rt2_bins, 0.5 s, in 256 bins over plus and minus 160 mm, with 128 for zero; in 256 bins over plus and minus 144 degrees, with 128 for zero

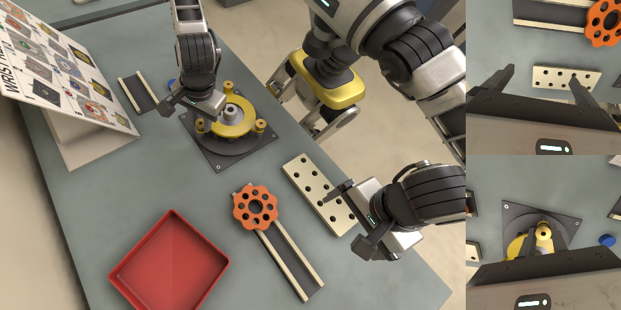R 435 71 87, 0 0 -100, 56 -83 0, 29. L 269 435 116, 0 0 -100, 0 -100 0, 110. Base. Camera 547 384 566, -27 -37 -89, -89 45 8

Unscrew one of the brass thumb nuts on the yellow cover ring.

0 128 128 128 128 128 119 163 128 128 128 128 128 128 0 128 128 128
